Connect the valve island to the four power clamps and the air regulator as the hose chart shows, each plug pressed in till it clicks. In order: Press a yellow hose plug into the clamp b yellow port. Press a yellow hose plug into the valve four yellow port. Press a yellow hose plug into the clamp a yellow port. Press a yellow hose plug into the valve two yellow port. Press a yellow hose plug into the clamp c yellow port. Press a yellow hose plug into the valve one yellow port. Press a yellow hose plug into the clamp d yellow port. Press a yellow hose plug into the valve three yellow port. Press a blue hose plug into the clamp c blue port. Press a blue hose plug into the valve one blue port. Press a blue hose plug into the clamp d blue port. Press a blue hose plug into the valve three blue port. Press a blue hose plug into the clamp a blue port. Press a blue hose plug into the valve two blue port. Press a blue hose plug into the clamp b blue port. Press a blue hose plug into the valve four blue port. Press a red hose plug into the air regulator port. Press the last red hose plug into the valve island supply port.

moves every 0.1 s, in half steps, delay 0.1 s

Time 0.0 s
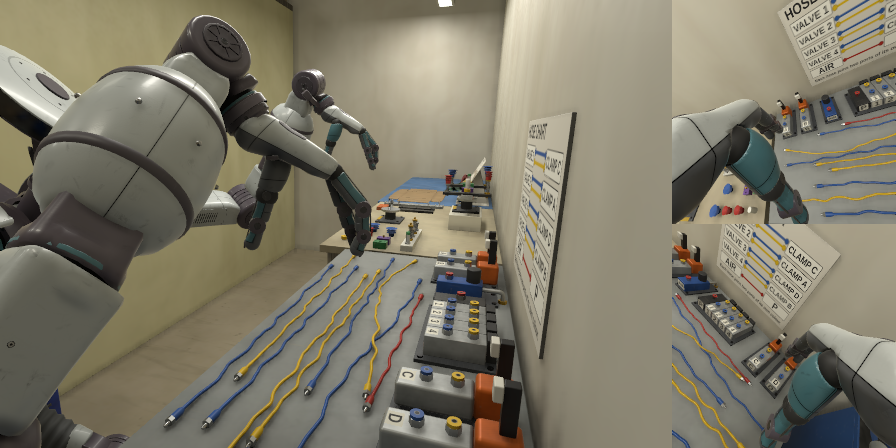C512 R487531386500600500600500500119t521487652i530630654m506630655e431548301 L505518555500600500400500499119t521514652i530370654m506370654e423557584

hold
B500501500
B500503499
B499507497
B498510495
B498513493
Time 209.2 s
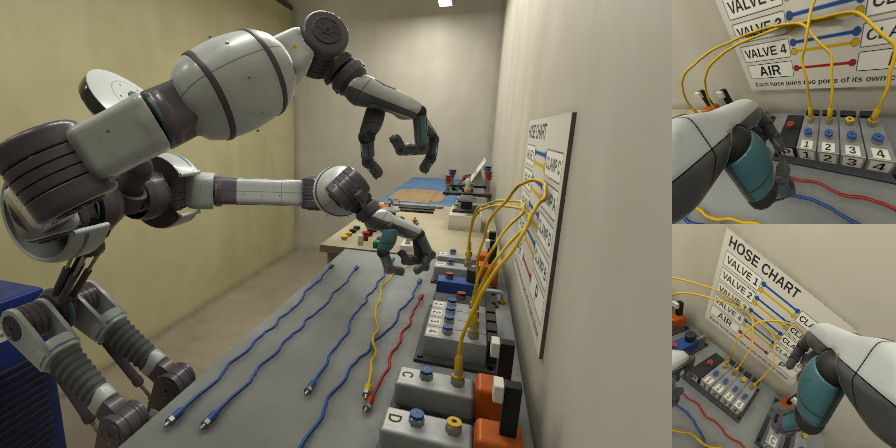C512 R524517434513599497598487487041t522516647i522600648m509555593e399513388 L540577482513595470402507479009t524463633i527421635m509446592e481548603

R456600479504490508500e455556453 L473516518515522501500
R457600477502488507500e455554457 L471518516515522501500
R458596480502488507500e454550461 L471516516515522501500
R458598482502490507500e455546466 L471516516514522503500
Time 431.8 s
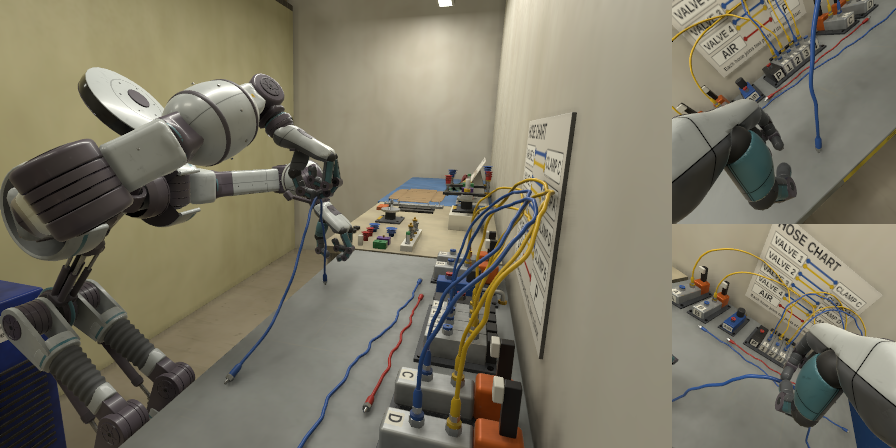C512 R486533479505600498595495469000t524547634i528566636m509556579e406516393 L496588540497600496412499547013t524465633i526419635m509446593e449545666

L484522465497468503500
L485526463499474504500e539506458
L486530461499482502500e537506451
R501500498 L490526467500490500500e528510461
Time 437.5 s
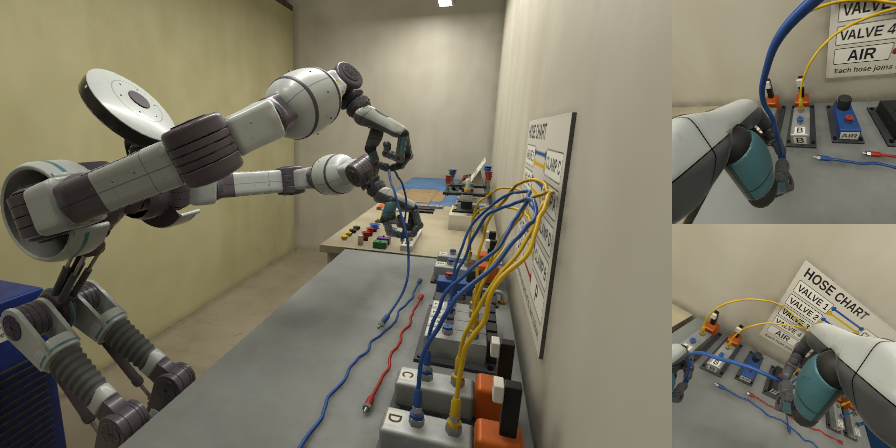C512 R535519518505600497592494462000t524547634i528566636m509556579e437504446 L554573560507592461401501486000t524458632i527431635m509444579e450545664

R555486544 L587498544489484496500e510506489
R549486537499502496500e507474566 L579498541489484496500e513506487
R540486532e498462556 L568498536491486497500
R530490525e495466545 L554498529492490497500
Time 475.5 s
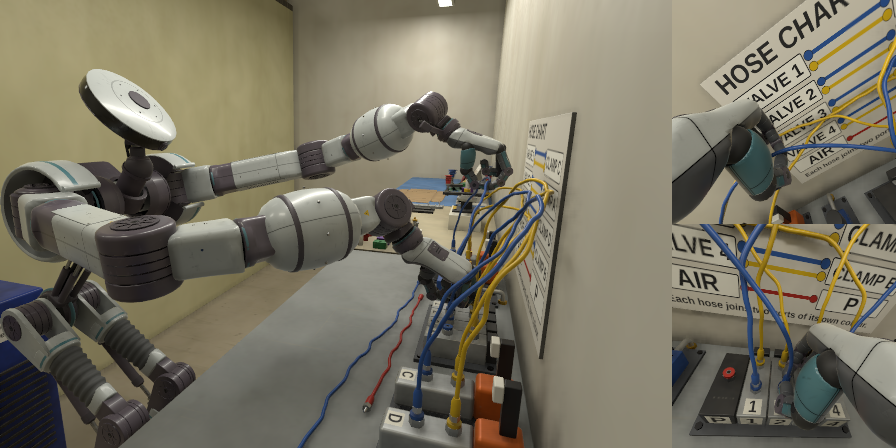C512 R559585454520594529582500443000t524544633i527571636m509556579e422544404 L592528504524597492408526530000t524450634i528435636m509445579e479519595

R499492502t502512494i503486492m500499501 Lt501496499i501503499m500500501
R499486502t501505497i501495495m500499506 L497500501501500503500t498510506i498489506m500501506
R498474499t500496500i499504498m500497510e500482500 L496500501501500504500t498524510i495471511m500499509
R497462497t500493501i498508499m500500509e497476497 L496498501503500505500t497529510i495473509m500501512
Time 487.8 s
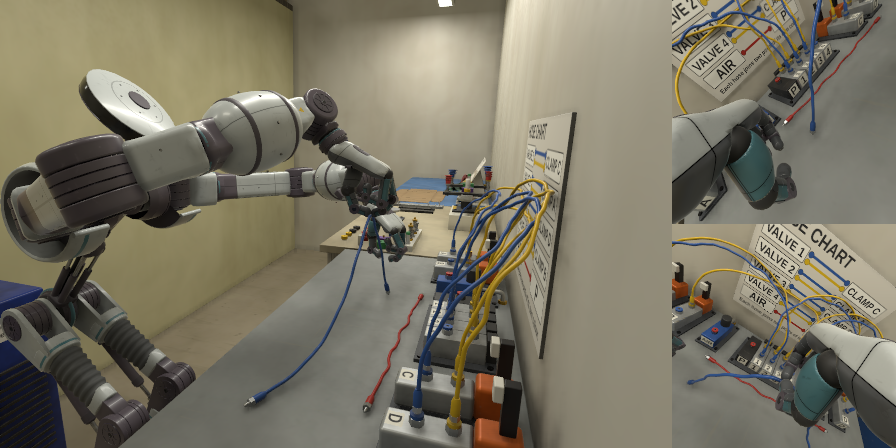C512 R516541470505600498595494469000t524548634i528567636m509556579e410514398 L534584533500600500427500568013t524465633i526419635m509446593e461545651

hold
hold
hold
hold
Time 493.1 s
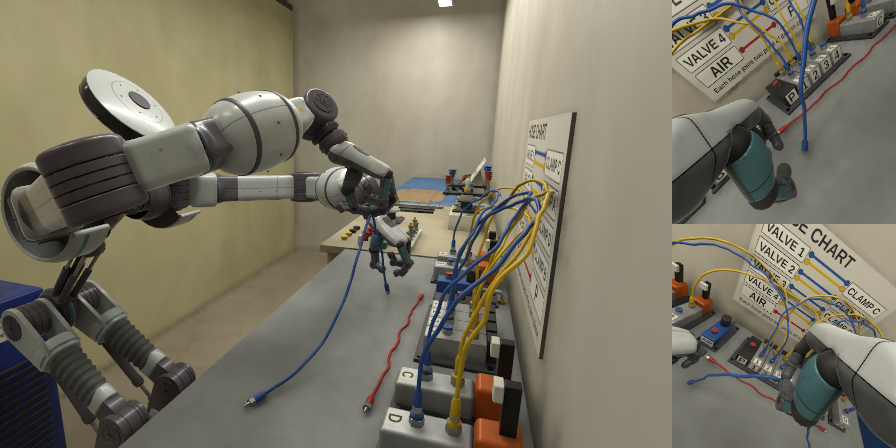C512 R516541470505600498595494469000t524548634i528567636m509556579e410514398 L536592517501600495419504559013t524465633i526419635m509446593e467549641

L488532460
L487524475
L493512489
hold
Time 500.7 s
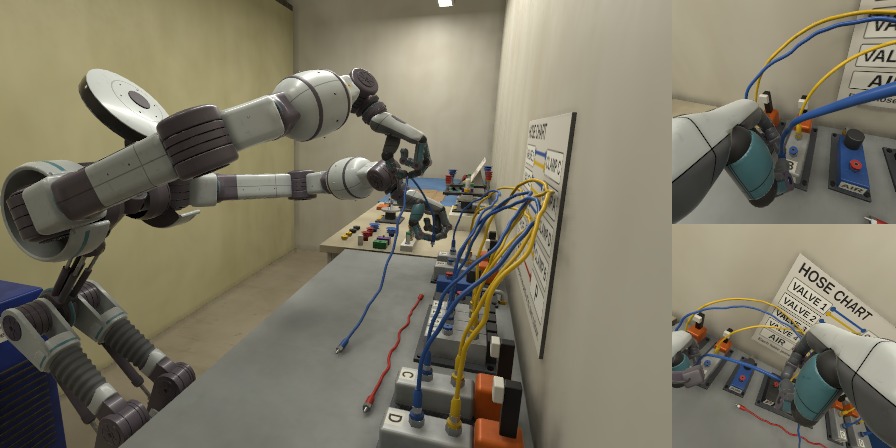C512 R542524508508600496592491461000t524548634i528567636m509556579e434501441 L570573546513589457404501471000t524458633i528430635m509444579e463548648

hold
hold
hold
hold
hold
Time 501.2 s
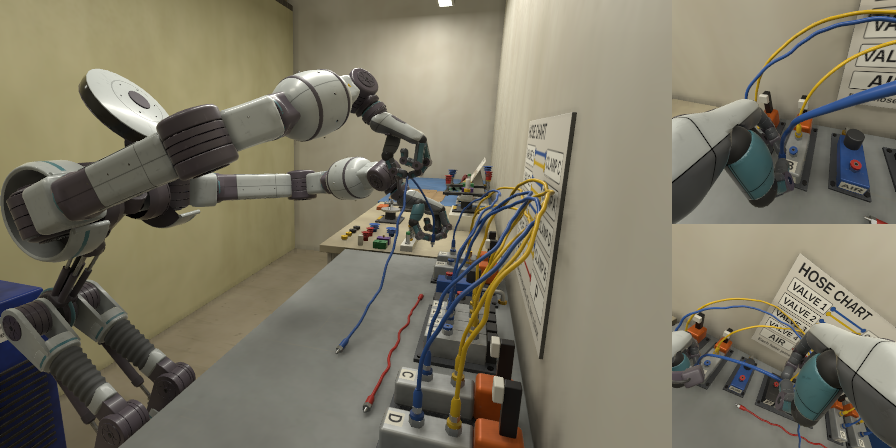C512 R542524508508600496592491461000t524548634i528567636m509556579e434501441 L570573546513589457404501471000t524458633i528430635m509444579e463548648

hold
hold
hold
Lt503490496
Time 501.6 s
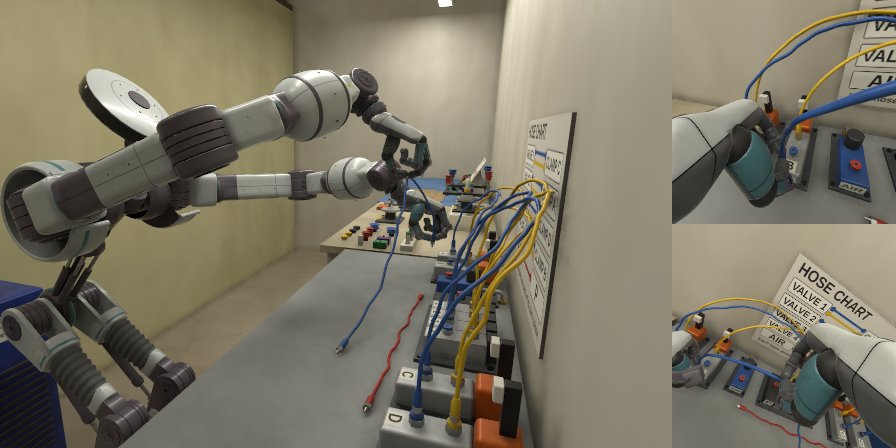C512 R542524508508600496592491461000t524548634i528567636m509556579e434501441 L570573546513589457404501471000t524458633i528430635m509444579e463548648

hold
hold
hold
hold
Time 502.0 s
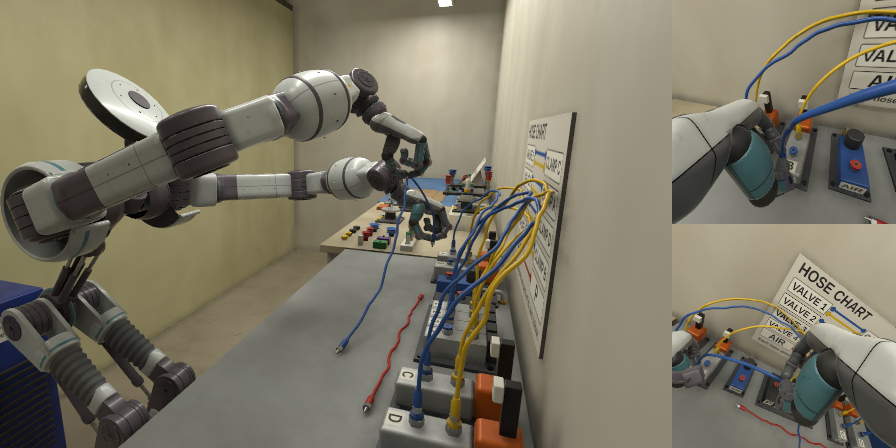C512 R542524508508600496592491461000t524548634i528567636m509556579e434501441 L570573546513589457404501471000t525458633i528430635m509444579e463548648

hold
hold
Lt502493498i501507497
Lt501496499i500504498
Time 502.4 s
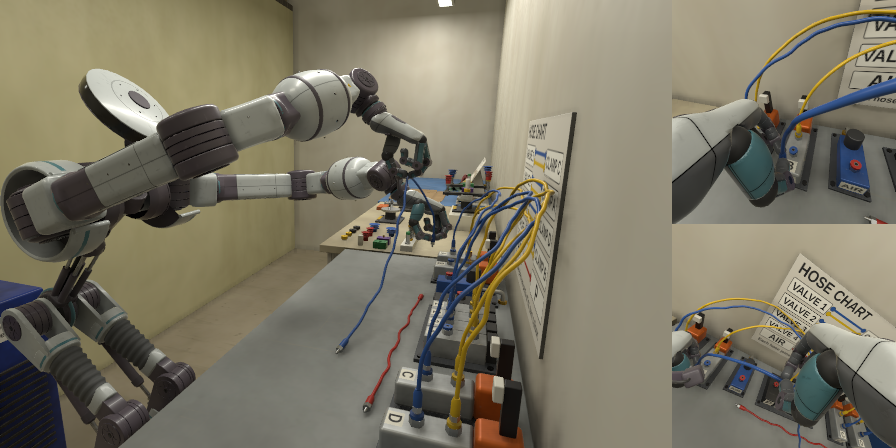C512 R542524508508600496592491461000t524548634i528567636m509556579e434501441 L570573546513589457404501471000t525458633i528430635m509444579e463548648

R503500499 L503500499
R513508494 L516504495497500501500t501496498
R523516489e503506503 L531508489
R530524485e505510504 L543512485496500499500
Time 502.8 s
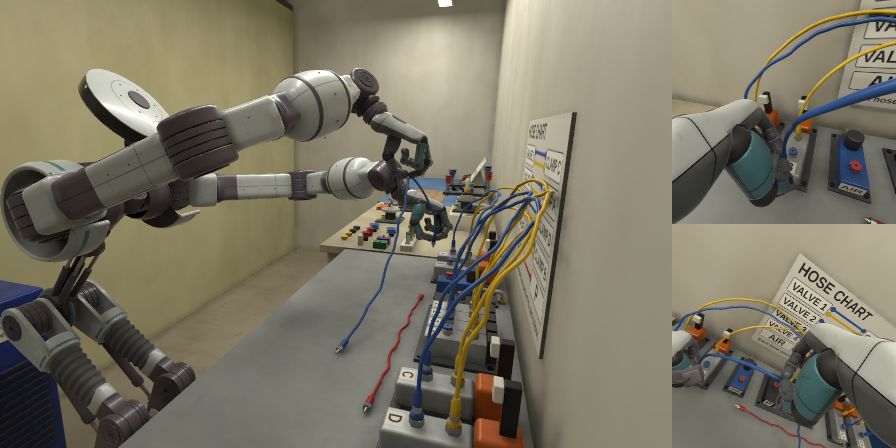C512 R544526507508600496592491461000t524548634i528567636m509556579e435502441 L573573545513589456404500471001t525458633i527430635m509444579e464548646

R535524484e508514507 L546512484
R532522486e508514507 L542514487496500499500t501495498i501505498
R525518487 L533516490t501494497i501506497
R518512489 L518518496t501493497i501507497
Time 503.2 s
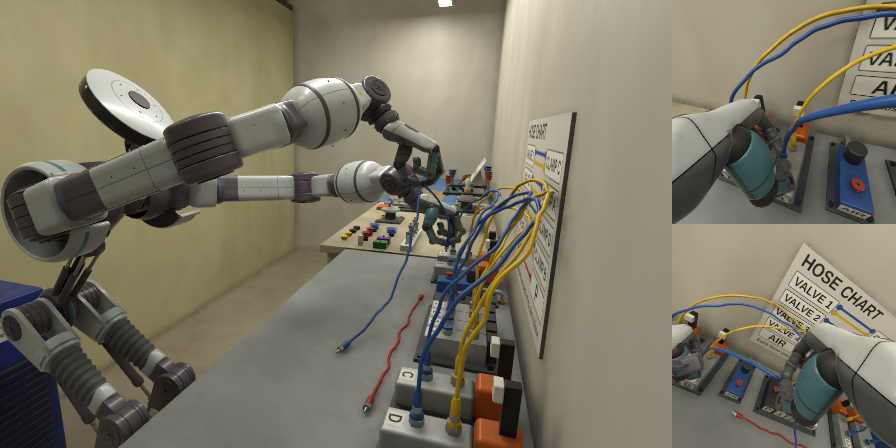C512 R551530503507600497592492461000t524548634i528567636m509556579e437505443 L582577542513588454404499472000t525458633i527431635m509444579e468550640

R513510492 L505516497499498497500i501506497
R510506495 L500514500t501496499i501504498
R508506496 L500510500
R505504497 L500510500
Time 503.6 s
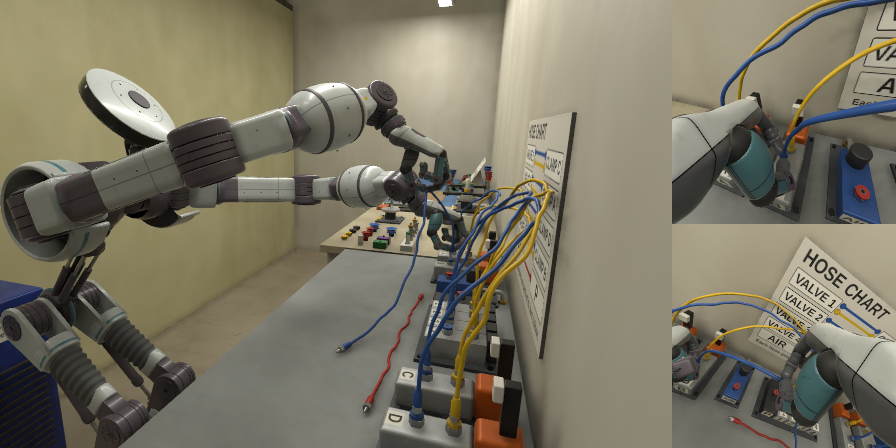C512 R553532502508600497592492461000t524548634i528567636m509556579e437506443 L583579542514588454404500471000t525458633i527431635m509444579e468551639

R505504497 L501510498
R505502497 L500508500
R504502499 Lt501494498i501505498
L500504500t501493498i501506498
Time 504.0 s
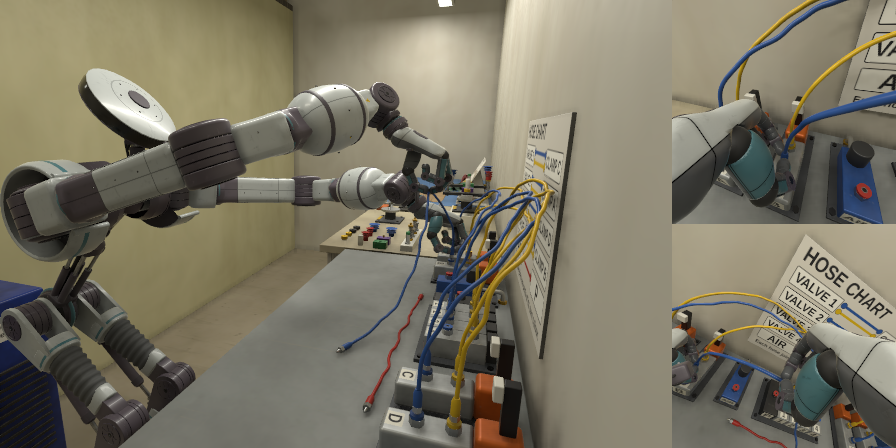C512 R555533501508600496592491461000t524548634i528567636m509556579e438507444 L583581542514588454404500471000t526458633i528431635m509444579e468552640

Lt501492497i501507497
Lt501491496i501508496
R501500498 Lt500490496i501509495
Lt501489495i502510494
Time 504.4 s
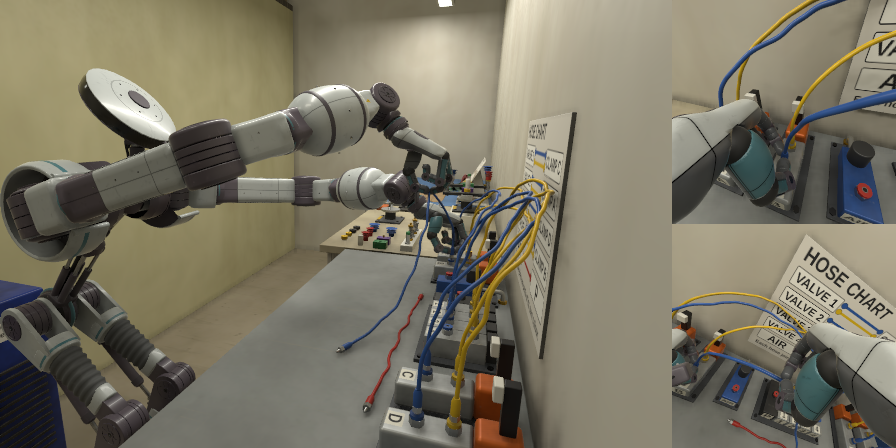C512 R555533502508600496592491461000t524548634i528567636m509556579e438507444 L583581542514588454404500471000t526458633i527431635m509444579e468552639

R500500500
hold
L499506502496500499500t501486494i502513493
L499510504489500496500t501486493
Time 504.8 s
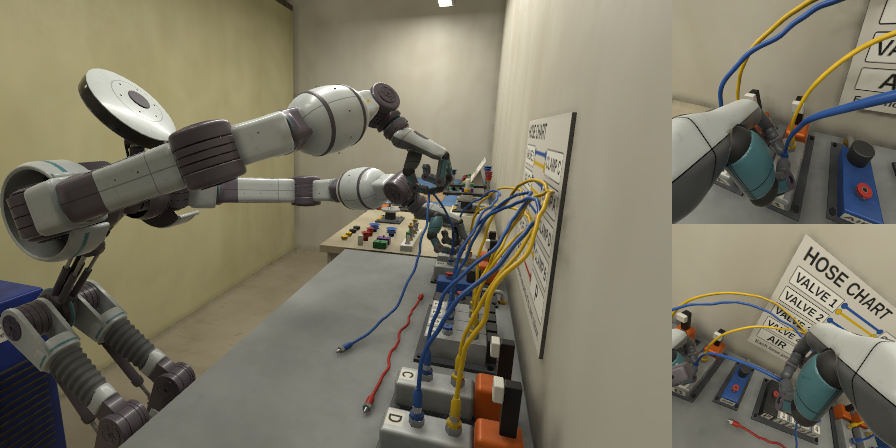C512 R555533501508600496592491461000t524548634i528567636m509556579e438507444 L583581542514587454404500471000t526457633i528431635m509444579e467552640

L498514506486500497500t501485493i503514492
L499520504
L500524500
L501526498
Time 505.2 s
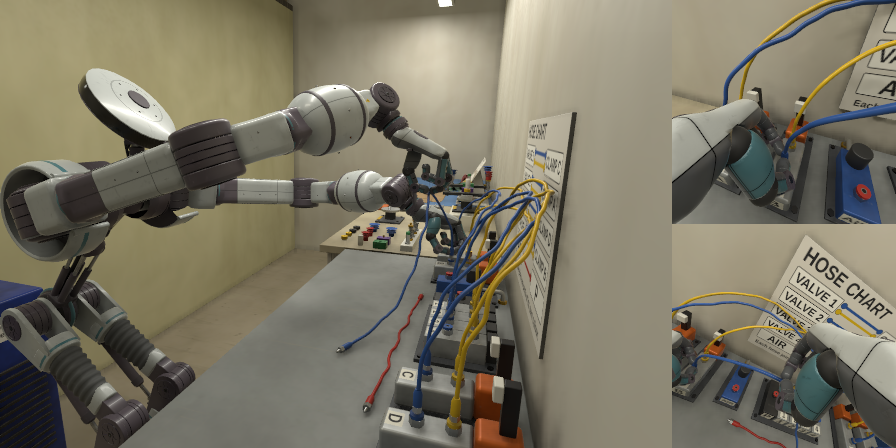C512 R554533502508600496592491461000t524548634i528567636m509556579e438507444 L583582542516584447404501471000t526457633i528431635m509444579e466555643

L502528501
L503530499
L503530499
hold
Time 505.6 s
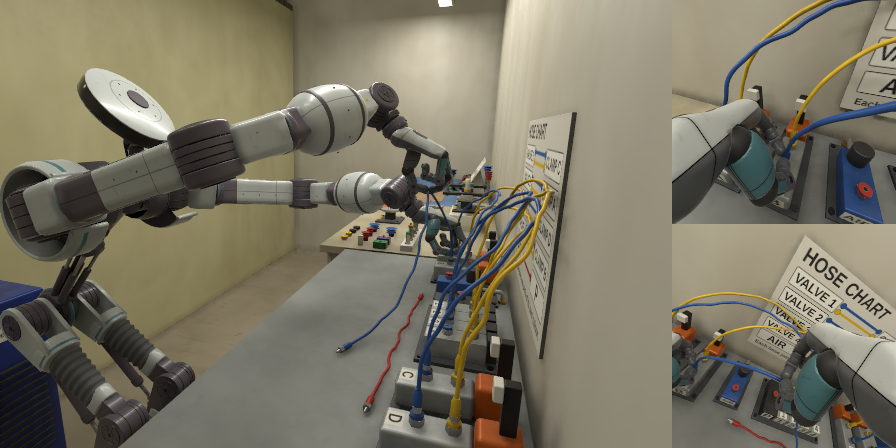C512 R554533502508600496592491461000t524548634i528567636m509556579e438507444 L583584543516583447404501471000t526457633i528431635m509444579e465556643

hold
hold
hold
L501514496
L501506496e503492499
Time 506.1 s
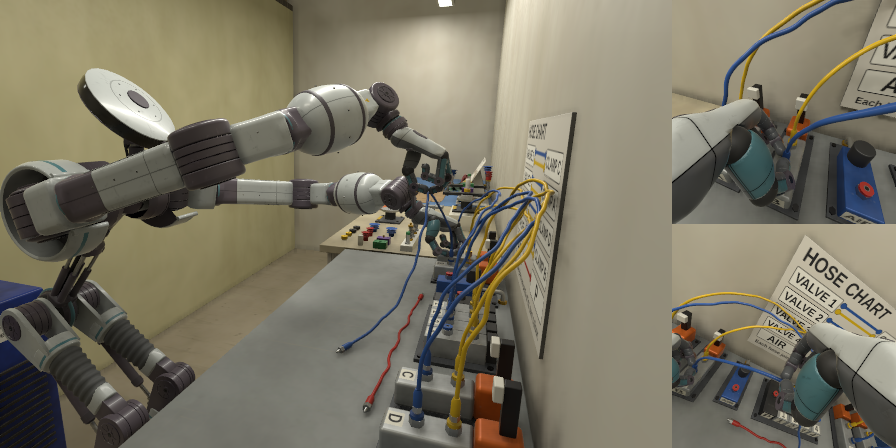C512 R554533502508600496592491461000t524548634i528567636m509556579e438507444 L583584543516583447404500471000t526457633i528431635m509444579e465556643

L501500496
L501496496
L501496496
L501496496
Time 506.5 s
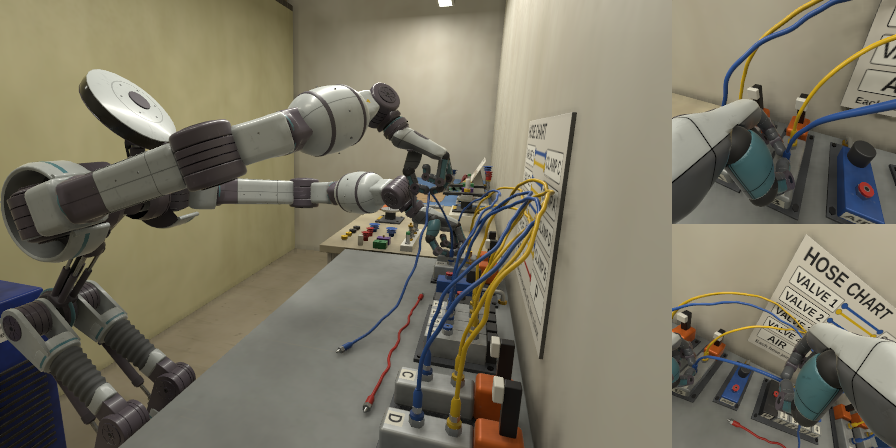C512 R555533502508600496592491461000t524548634i528567636m509556579e438507444 L583583543516584448404500471000t525457633i527431635m509444579e466554643

hold
hold
L502486494t500492496i501507496
L501474490t501500500i500501500
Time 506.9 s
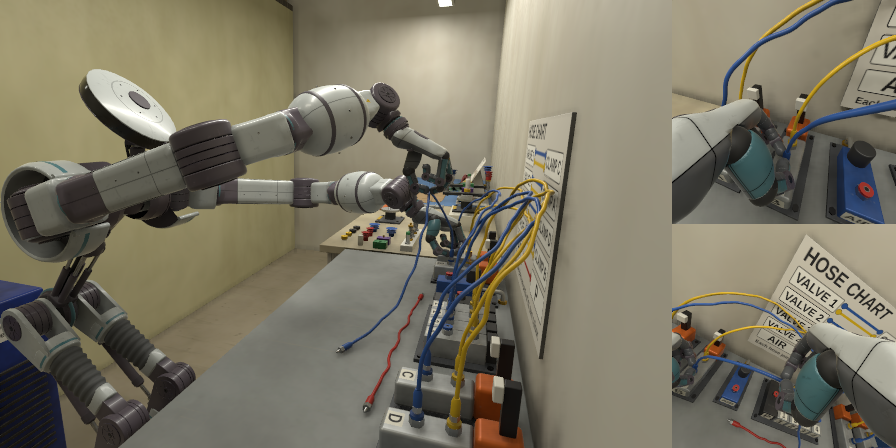C512 R555533502508600496592491461000t524548634i528567636m509556579e438507444 L583582542516584448404500471000t523457634i527432635m509444579e466554643

L503454480t501501500i500499500
L503442473t502501500
L502450475t501501500i500498500
L502464482t500504500i499494500m500501506
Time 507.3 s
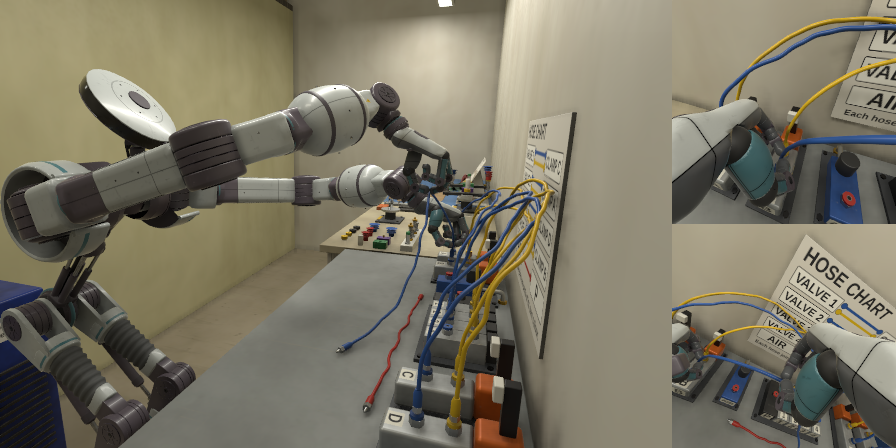C512 R555533501508600496592491461000t524548634i528567636m509556579e438507444 L583573538516584448404500471000t525458634i527430635m509444579e468551639

L501482490t499506499i499492500m500502509
Lt499503500m500501510e500488500
Lt499500500m500500507
Lm499500505
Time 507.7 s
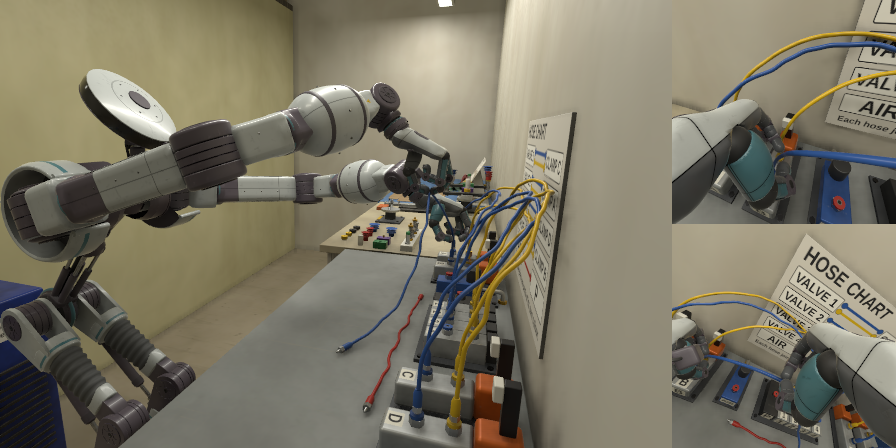C512 R555533502508600496592491461000t524548634i528567636m509556579e438507444 L584570536516584448404500471008t524462634i526423635m509446589e469549638

hold
R500502500 Lt500497500i500502500m500500503
R498506499i501492495 Lt500495500i500505500
R494514498i501493496 L500500500
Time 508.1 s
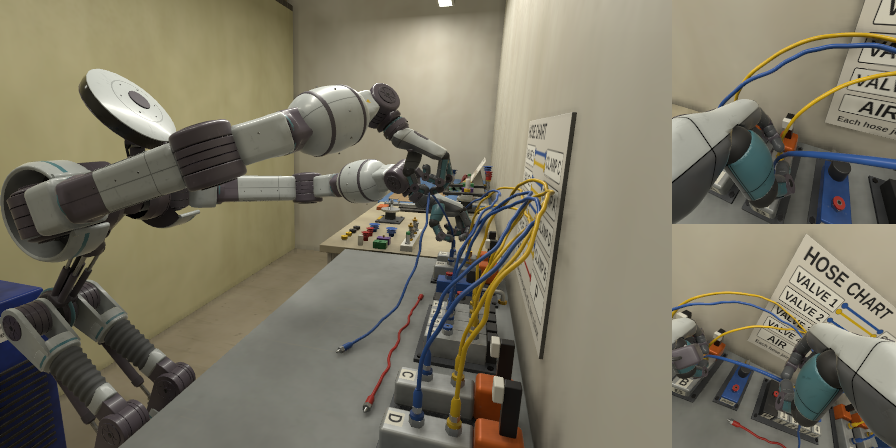C512 R555534502508600496592491461000t524548634i528567636m509556579e438507443 L584570536516584448404500471004t524459634i526424636m509446593e469549638

R489526496t501507497 Lt500496500i501505500
R487536496500502500500e493512477 Lt500497500i501505500
R483548494e494518473 Lt500497500i501505500
R479558495e494522468 L500498500t500496500i500505500
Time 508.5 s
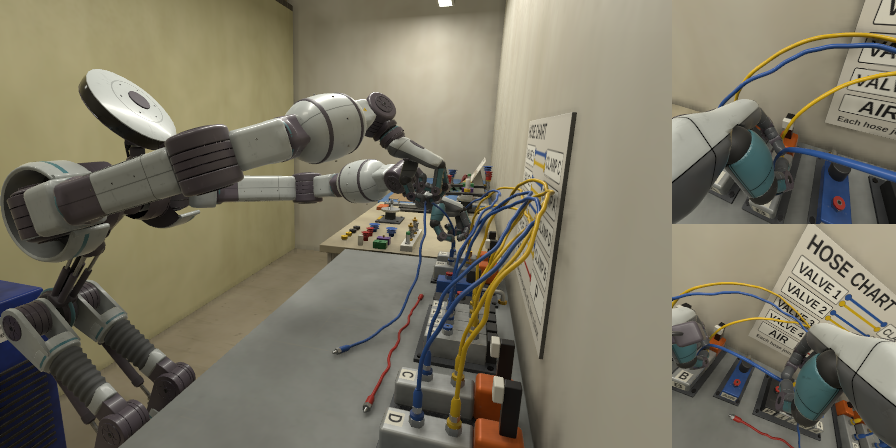C512 R552541501508600496591491461000t524548634i527567636m509556579e437510439 L583570536516584448404500471000t524455634i528431636m509446593e469549638

R475570492 Lt500496500i500505500
R473572491 L498498499t500495499i500505499
R475568492 L497496501t500495499i501505499
R479560493e492526472 L497496501t501495499
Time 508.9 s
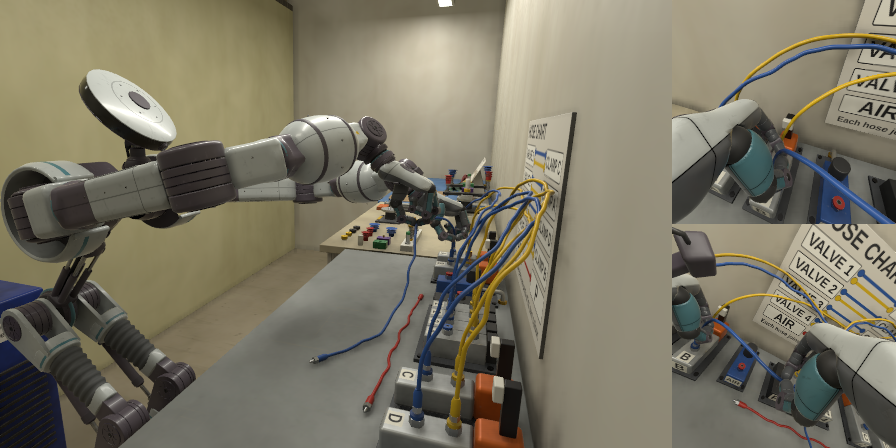C512 R546558499508600496591491461000t524548634i527567636m509556579e435518431 L583570537516584448404500471000t523452634i528435636m509446593e469549638

R481550494e492520478 L497494501t501495499
R484538497e495516484 L496494501t501497498m500500499
R492520499 Lt501495497i501505497m500500497
Lt502493496i501507496m500501496
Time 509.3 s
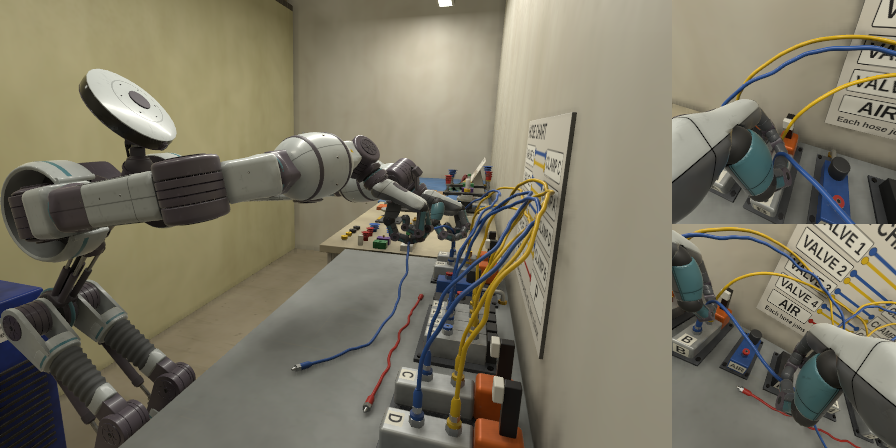C512 R543565498508600496591491460000t524548634i527567636m509556579e434521427 L583570537516584448404500471000t523451634i528436636m509446592e468549638

Lm500501496
Li501506496m500500496
Lm500500496
R499496497t501506497 L498494499m500500496
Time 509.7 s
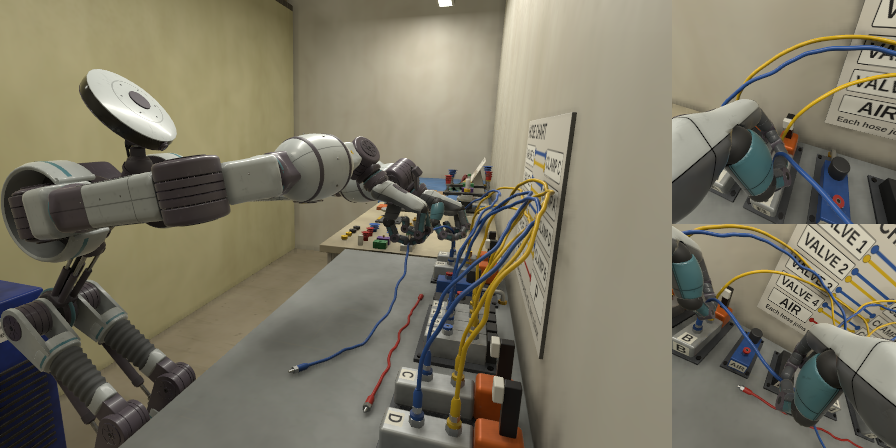C512 R543565498508600496591491460000t524548634i527567636m509556579e435521427 L583570537516584448404500471000t523451634i528437635m509446587e468549638

R496488492t500501498i500499498m500499503 L494484498503502499500m500500496
R492480487t500493500i499508499m500500507 L487470494507506498500m500500496
R481476475500496500500t500487501i498514499m500497511 L480456489509508499500m500500496
R470480464500488500500t500487502i498514500m500499510 L475442485511510498500m500500496
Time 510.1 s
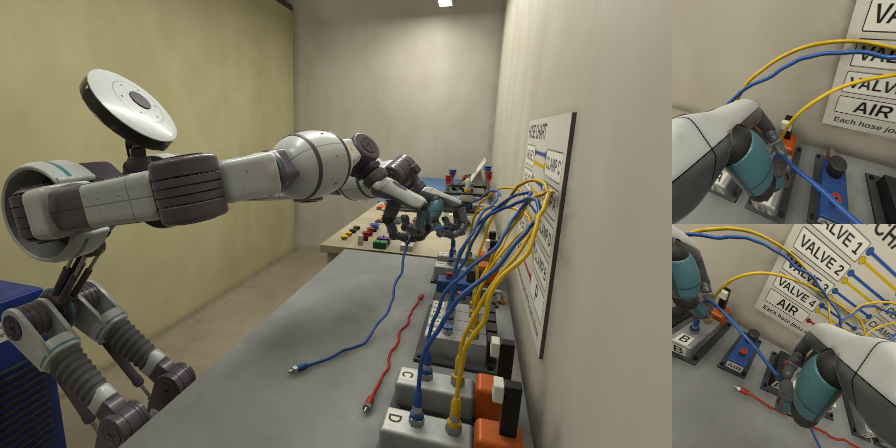C512 R542561495508600496592491462001t524543634i527574635m509555585e433520424 L581564535515585450403502474000t523451634i528437635m509446582e469546638

R457488452501482503500t500492500i499508500m500500507 L470434482516510497500m500499497
R446500446503478505500m500501504e448504421 L467424478518512498500e508456484
R436508438503472505500e437508411 L458414473520516496500m500498499e505446485
R427510433502468507500e430518407 L447410469523520495500e507442479
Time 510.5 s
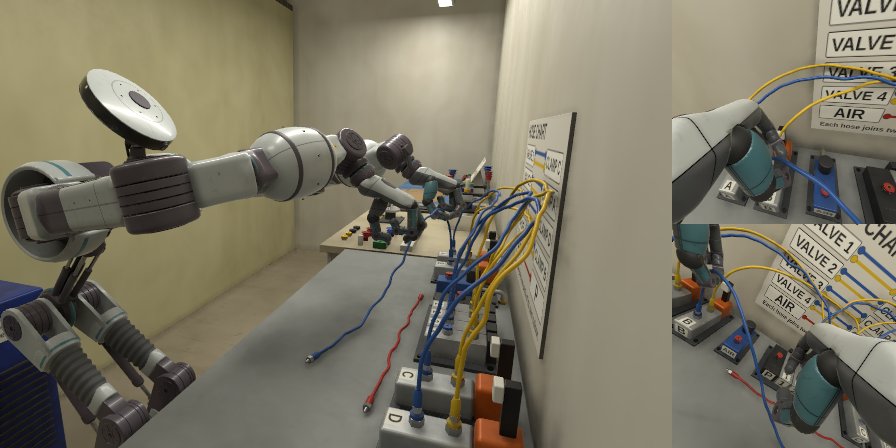C512 R531561484506600498597493477013t524535634i526582635m509554593e422521408 L573549531513591460402507484000t523451634i528437635m509445579e470538635

R422512430502466507500 L438416464527520496500
R424516430502466507500e421524416 L433420461528522497500
R431530435502468507500e422528425 L430426457528522497500
R440540446502472507500e432532439 L431430460527522494500
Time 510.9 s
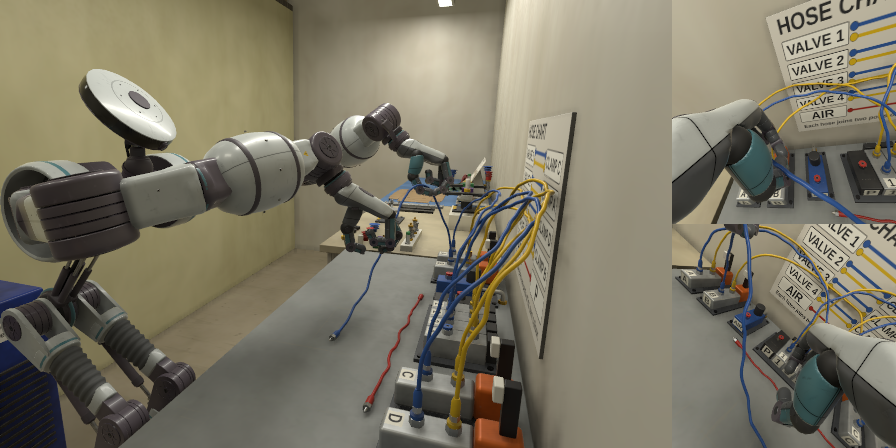C512 R513566468503600499600497505013t524535634i526582635m509554593e405527389 L557530523512597479401513505000t523451634i528437635m509444579e471526630

R460556470503480505500e458536463 L437438462525520496500
R482566490e479534480 L446448467522516497500
R497564501501498503500 L456458473520514498500
R503552505 L465466480515512499500
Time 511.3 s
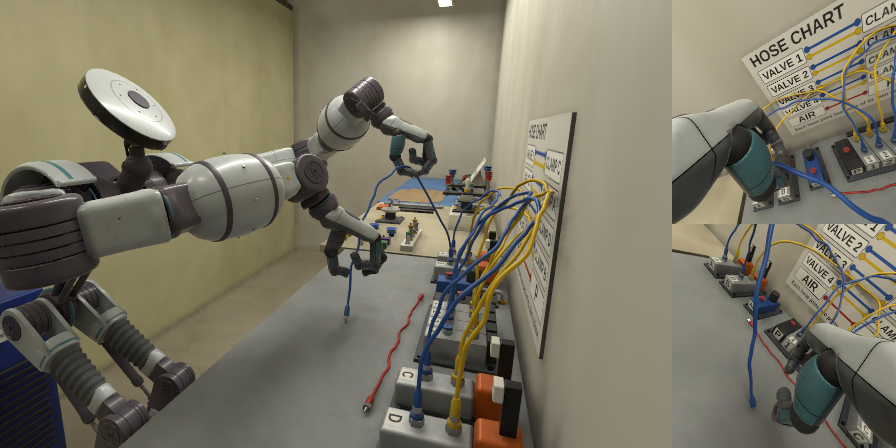C512 R509578466501600500599499511013t524535634i526582635m509554593e399534384 L547521517513599492403515517000t523451634i528437635m509444579e472517624

R501538504 L472474484511508499500
R499524504 L479480489506506500500
R499510502
R499504502 L498496499
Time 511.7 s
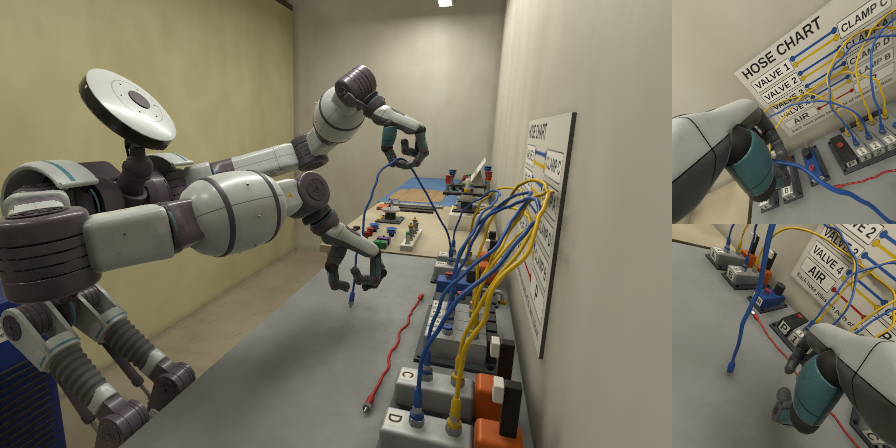C512 R509583466501600500599499511013t524535634i526582635m509554593e399537384 L542516515514599496404514523000t523451634i528437635m509444579e472514622

hold
hold
hold
L498498499
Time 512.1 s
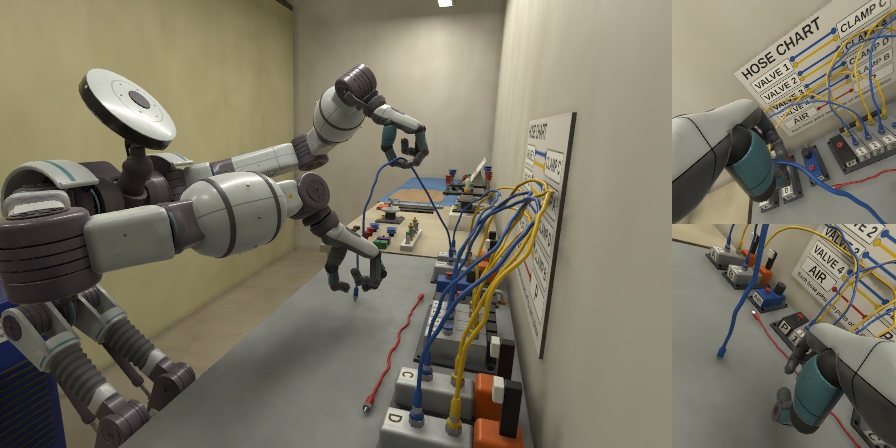C512 R509584467501600500599499511013t524535634i526582635m509554593e399537384 L542517515513599496404514523000t523451634i528437635m509444579e472514621

hold
hold
hold
hold
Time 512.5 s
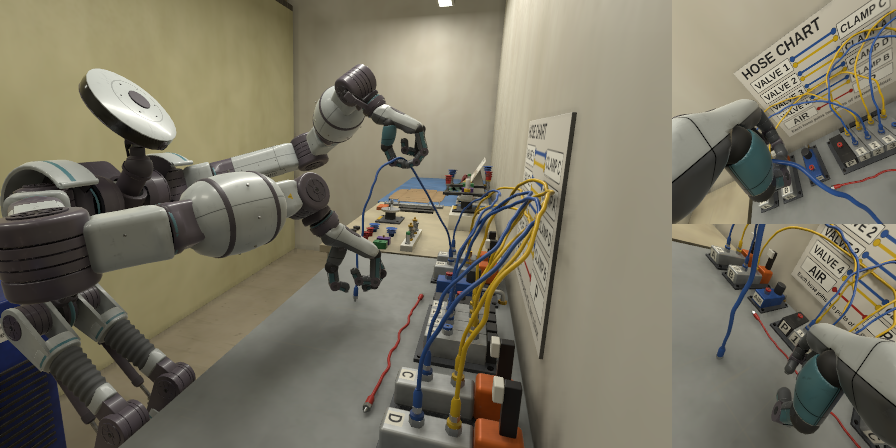C512 R509584467501600500599499511013t524535634i526582635m509554593e399537384 L542517515513599496404514523000t523451634i528437635m509444579e472514621

hold
hold
hold
hold
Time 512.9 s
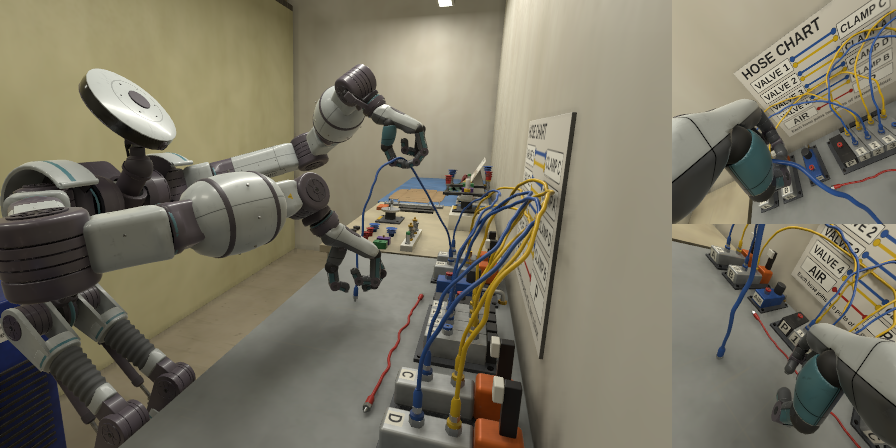C512 R509584467501600500599499511013t524535634i526582635m509554593e399537384 L542517515513599496404514523000t523451634i528437635m509444579e472514621

hold
hold
hold
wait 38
R501504509504504499500
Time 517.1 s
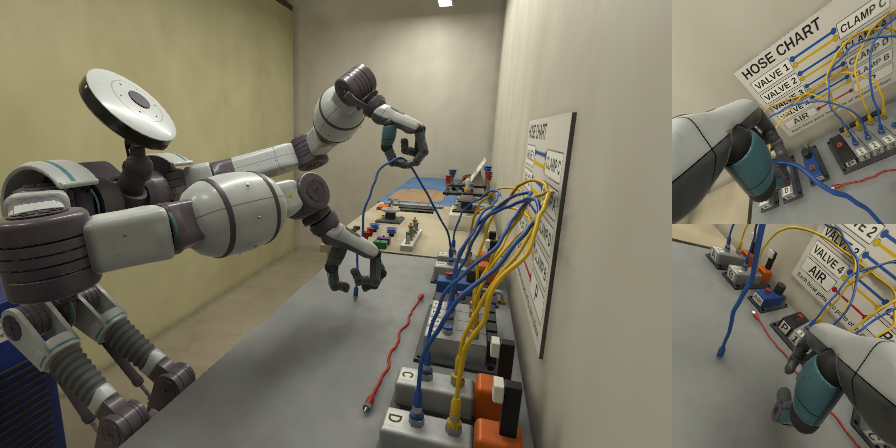C512 R509584467501600500599499511013t524535634i526582635m509554593e399537384 L542517515513599496404514523000t523451634i528437635m509444579e472514621

R500510519510510501500
R499516529516516501500
R500518538519520500500
R499522542522522499500e512520508
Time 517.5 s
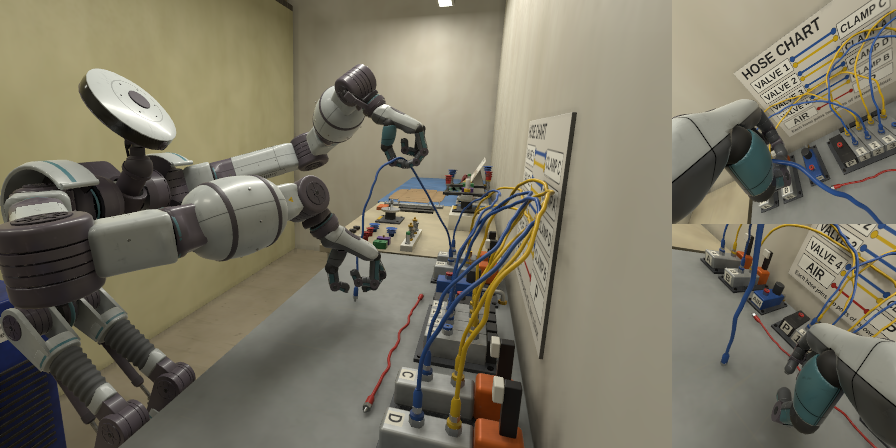C512 R509586472501600509600499502013t524535634i526582635m509554593e401541385 L542517515513599496404514523000t523451634i528437635m509444579e472514621

R499524546523524499500e512522508
R499524546523524499500
R499524548523524499500
R497524546523524499500
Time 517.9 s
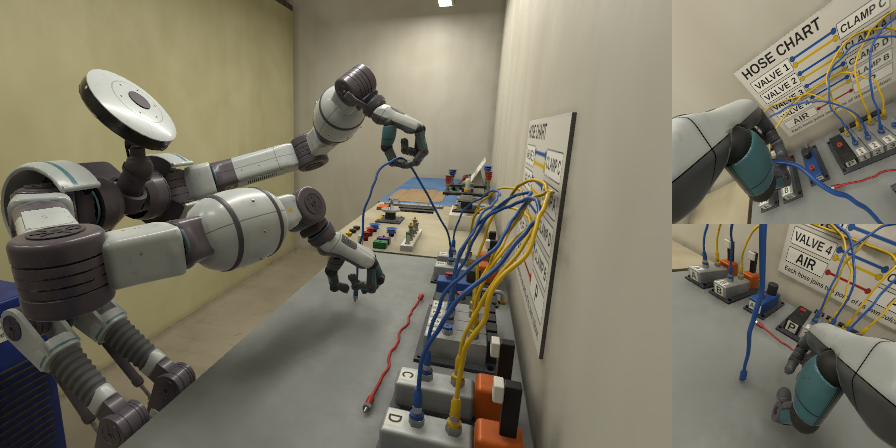C512 R509592484504596528598501482013t524535634i526582635m509554593e404547387 L542516515513599496404514523000t523451634i528437635m509444579e472514621

R500524544522522499500
R503524547517518499500e521526520
R507522549511512499500e526518523
R508516539504506499500
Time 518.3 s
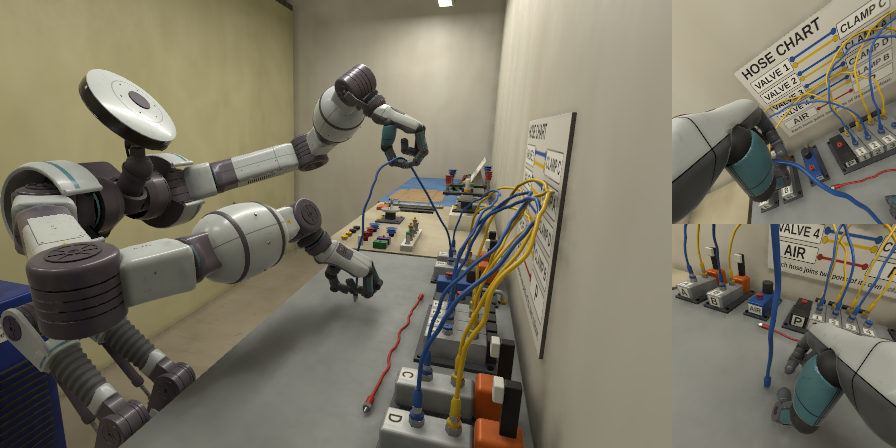C512 R510596494509592539595504469013t524535634i526582635m509554593e408553391 L542516515513599496404514523000t523451634i528437635m509444579e472514621

R506512527
R504506514
R501502504
hold
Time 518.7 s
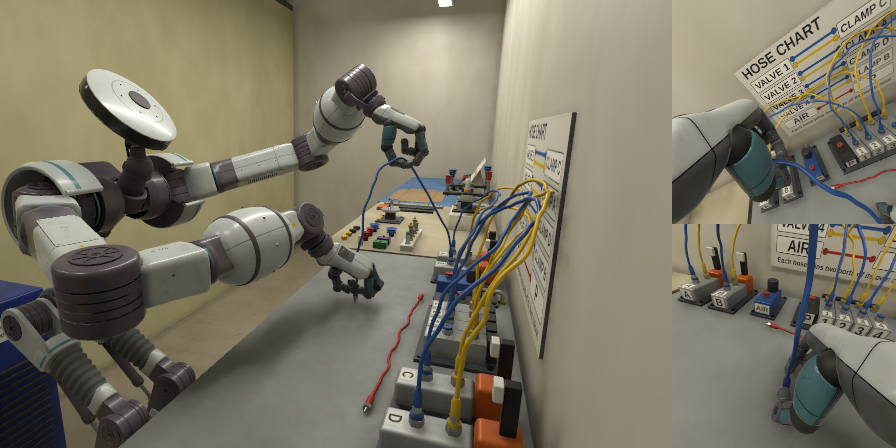C512 R511598498509592539595504468013t524535634i526582635m509554593e411554393 L542517515513599496404514523000t523451634i528437635m509444579e472514621

hold
hold
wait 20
Rt500504500i500497500
R503500499t500506500i501495500
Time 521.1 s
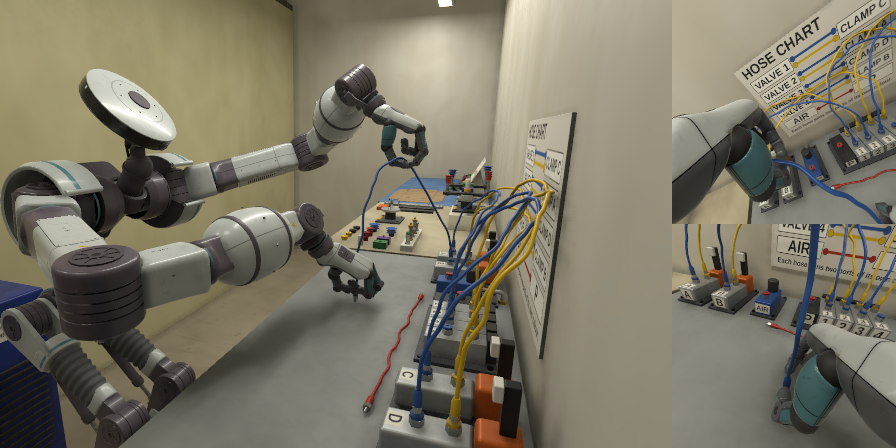C512 R511598498510591539595504468011t524536634i526580635m509554593e410554393 L542517515513599496404514523000t523451634i528437635m509444579e472514621

Rt500505500
Ri501495500
Ri500495500
Ri500495500
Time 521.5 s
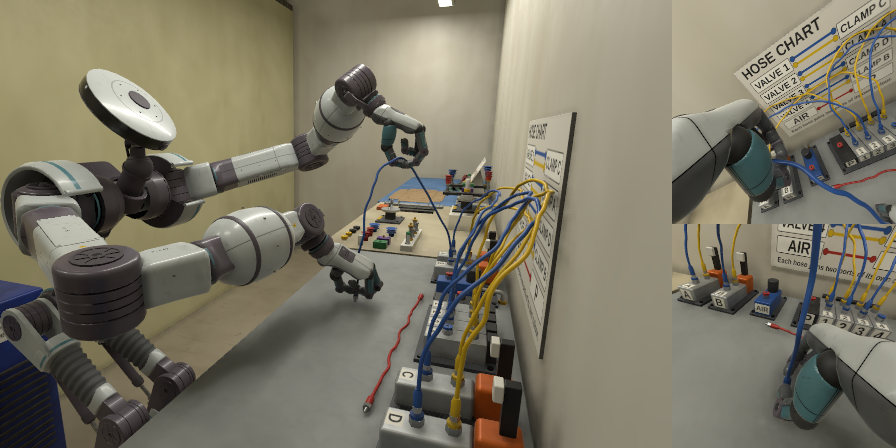C512 R511598498509591539595504468003t524540634i527574635m509554593e411554393 L542517515513599496404514523000t523451634i528437635m509444579e472514621

Rt500503499i500495500
Rt500504499i501495500
Rt500501500i501495500
Rt501503498i501497498m500500499
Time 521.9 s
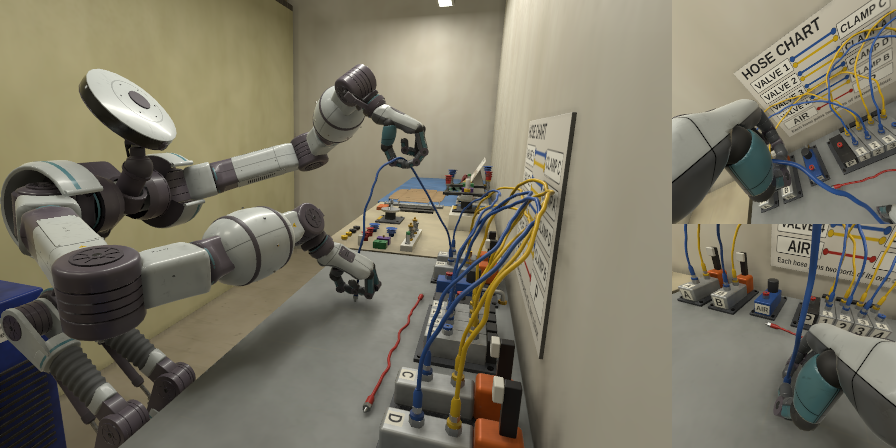C512 R511598498510591539595504468000t524542634i527571636m509554593e411554393 L542517515513599496404514523000t523451634i528437635m509444579e472514621

Rt501507497i501494496m500500496
Rt501511494i501491494
Rt501510495m500500496
Rt501511495i502490495m500500496
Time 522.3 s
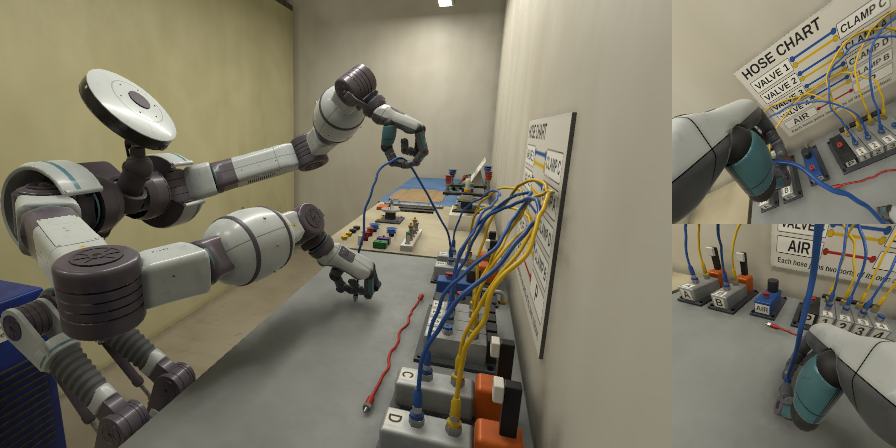C512 R511598498510591539595504468000t524542633i527570635m509554589e411554393 L542517515513599496404514523000t523451634i528437635m509444579e472514621

Rm500500496
Rm500500496
Rt502511496m500500496
hold
